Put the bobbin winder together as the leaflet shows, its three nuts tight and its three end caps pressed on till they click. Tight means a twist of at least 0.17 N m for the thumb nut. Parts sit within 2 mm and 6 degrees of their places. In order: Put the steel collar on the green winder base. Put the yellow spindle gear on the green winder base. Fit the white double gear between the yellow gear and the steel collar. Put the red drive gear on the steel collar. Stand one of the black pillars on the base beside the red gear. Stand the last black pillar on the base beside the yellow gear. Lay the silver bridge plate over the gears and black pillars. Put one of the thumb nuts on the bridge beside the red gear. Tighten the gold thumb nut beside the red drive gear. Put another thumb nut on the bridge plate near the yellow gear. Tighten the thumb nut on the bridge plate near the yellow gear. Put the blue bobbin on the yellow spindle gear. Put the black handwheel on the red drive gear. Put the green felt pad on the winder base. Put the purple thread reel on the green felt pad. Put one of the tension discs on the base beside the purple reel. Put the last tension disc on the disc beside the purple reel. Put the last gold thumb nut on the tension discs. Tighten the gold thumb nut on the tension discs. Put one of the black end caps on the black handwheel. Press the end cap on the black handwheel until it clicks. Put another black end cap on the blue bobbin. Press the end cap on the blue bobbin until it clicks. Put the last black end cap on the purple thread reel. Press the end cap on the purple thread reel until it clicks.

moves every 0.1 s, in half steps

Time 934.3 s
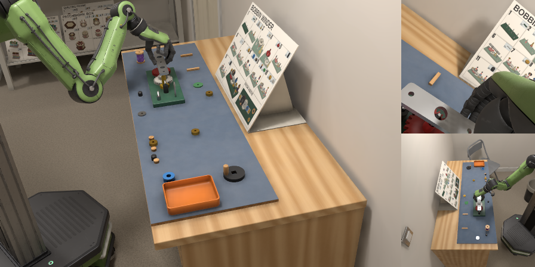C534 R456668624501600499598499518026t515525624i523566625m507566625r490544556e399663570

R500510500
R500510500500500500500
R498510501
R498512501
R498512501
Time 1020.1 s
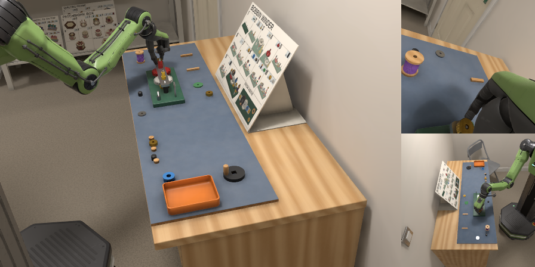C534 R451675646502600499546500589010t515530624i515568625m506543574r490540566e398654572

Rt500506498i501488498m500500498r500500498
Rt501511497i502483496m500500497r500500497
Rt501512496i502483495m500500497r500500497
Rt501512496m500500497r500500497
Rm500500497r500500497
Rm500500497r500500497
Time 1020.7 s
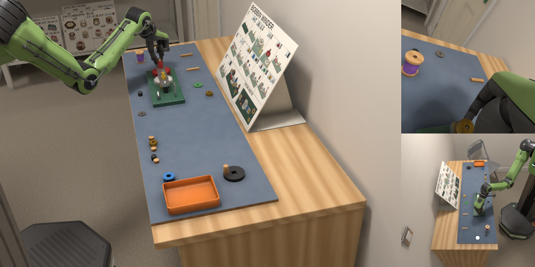C534 R451675646502600499546500589008t516531624i515565625m506543569r490540562e398654572

Rm500500497r500500497
hold
Rm500500497r500501497
hold
Rm500500497
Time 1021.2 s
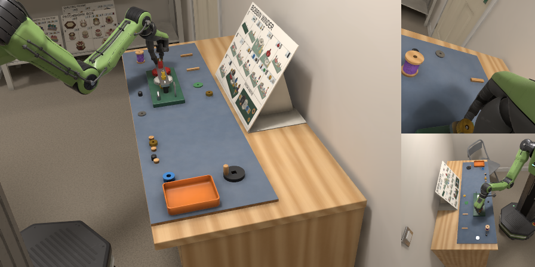C534 R451675646502600499546500589008t516531624i515565625m506544565r490541557e397654572

Rm500501498r500501499
hold
hold
Rr500501499
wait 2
Ri502488497m500500501r500500501
Rt500499499i500501499m500500502r500499502
Rt499495500i500505500m500500503r500499503
Rt496496500i504503500
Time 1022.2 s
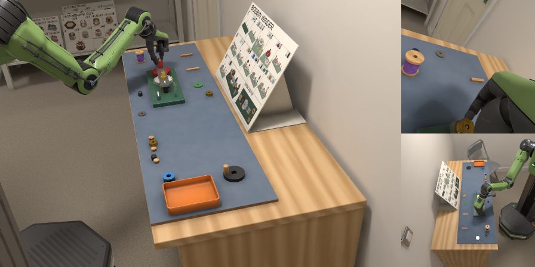C534 R451675646502600499546500589012t515529623i515568625m506544565r490542558e397654572

Rt490499500i510500500m500500502r500500502
Rt486504500i513495500m500500502
Rt488507500i512494500r500500502
Rt496509500i505492499m500500502
Rt505512499i497489498
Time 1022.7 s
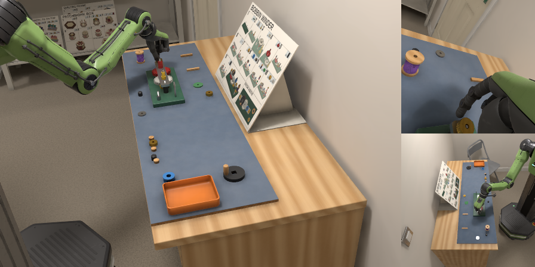C534 R451675646502600499546500589005t500534624i531563625m506544568r490542561e397654572

Rt511514498i493485496
Rt513510499i494489497
Rr500499501
Ri494490496m500500501
Rt511511497i494490496
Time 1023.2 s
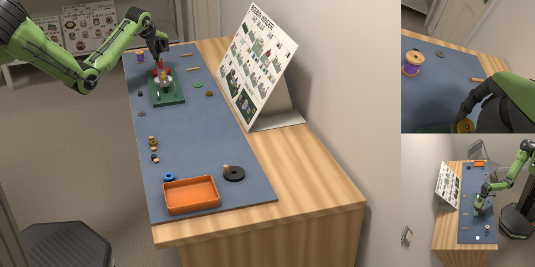C534 R451675646502600499545500589001t505535625i527559625m506544569r490541562e397654572

Rt512511496i494490496
Rt512512495i494490495
Rt512513494i494489495
R505500497t511514494
R507500497500502500500t510515495i497487496
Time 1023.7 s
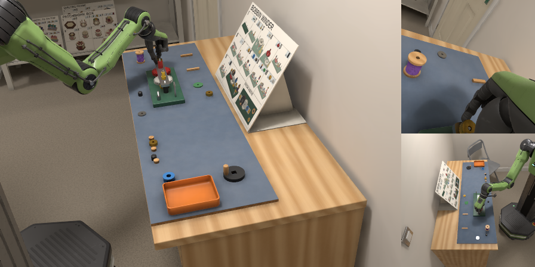C534 R450675646502600499545500589006t512532623i519562625m506544570r490541562e397654572

Rt504499500i496503500
R508498494t503496500i497505500
Rt502494500i498506500
Rt499496500i502503500
R500500500t492499500i507501500
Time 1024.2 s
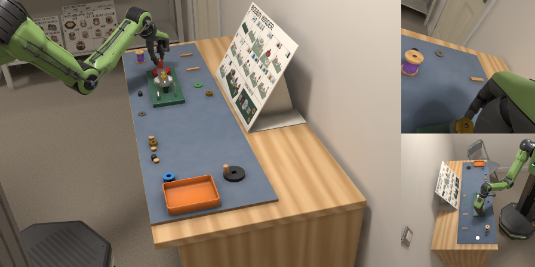C534 R451675645502600499546500589014t515527624i516569625m506544570r490541562e398654572

Rt487503500i512497500
Rt486507500i513494500
Rt492508500i507493500
Rt502510499i500490498
Rt509514498i494486496
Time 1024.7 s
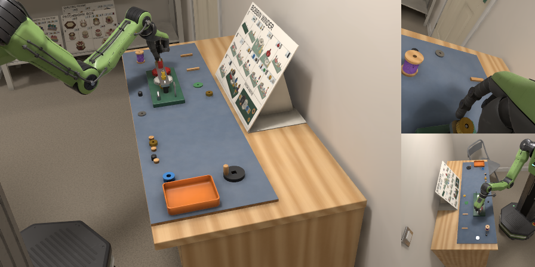C534 R451675646502600499546500589002t501535624i529561625m506544570r490541562e398654572

Rt511514498i493486496
Rt511508499i494490497
Rt512508499
Rt512508498
Ri496490496
Rt512510497i495490496
Rt513510497
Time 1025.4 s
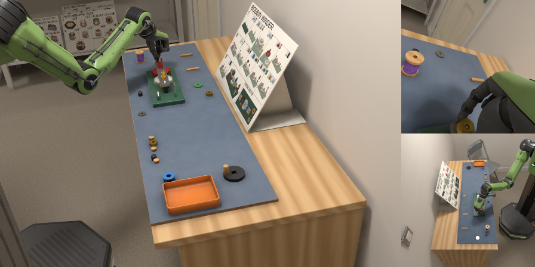C534 R451675646502600499546500589001t503536623i524560625m506544570r490541562e397654572

Ri495490496
Rt514511497
hold
Rt510509497i498491496
Rt507500500i500500499
Rt504493501i501507500
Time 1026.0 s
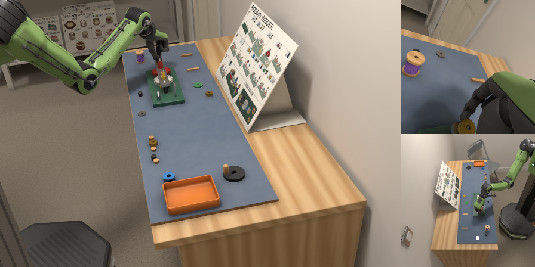C534 R450675646502600499545500589004t503534622i522562625m506544570r490541562e397654572

Rt505493501
Rt505495501i498505501
Rt506497500i495503500
Rt507498500i493502500
Rt499500500i501500500
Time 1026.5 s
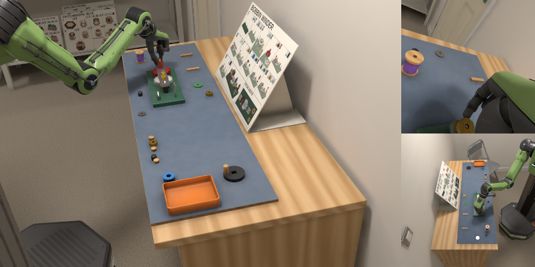C534 R451675646502600499546500589015t513527624i518570625m506544570r490541562e398654572

Rt500499500i500499500m500500502r500500501
Rt502498501i498499500m500499505r500499504
Ri497499500
R499500503497494497500i497499500
R497500503492482493500r500500501
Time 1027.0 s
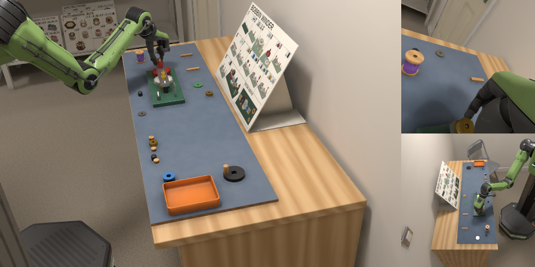C534 R451675646502600498545500590016t515525624i516569626m506543574r490540565e398654572

R497500503489474490500i499500500
R496500502486470489500
R496500502487474491500
R498500501493484494500
hold
